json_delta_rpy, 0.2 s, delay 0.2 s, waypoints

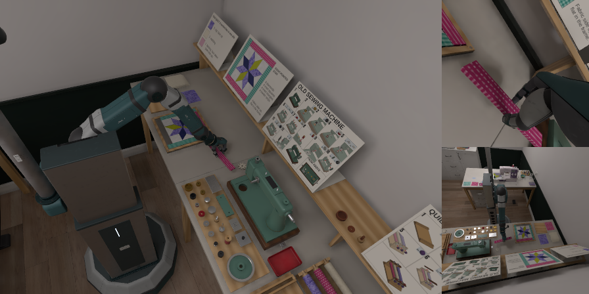R 51 -597 70, -17 -3 -99, 19 -98 0, 15, tips 15 26 125, 15 68 126, 7 43 69. Base. Camera -810 -119 1247, 58 -32 -75, -42 -91 7

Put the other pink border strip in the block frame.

{"arm": {"position": {"x": 0.1, "y": 0.1, "z": 0.4}, "rotation": {"roll": 0.0, "pitch": 0.3, "yaw": -0.4}, "grip": 0.00, "thumb": {"thumb_x": 0.2, "thumb_y": 4.8, "thumb_z": -0.9}, "index": {"index_x": 0.5, "index_y": -5.1, "index_z": -0.9}, "middle": {"middle_x": -0.3, "middle_y": 0.0, "middle_z": 0.5}}, "base": {"forward": 5.7, "left": 0.0, "turn_left": 0.0}}
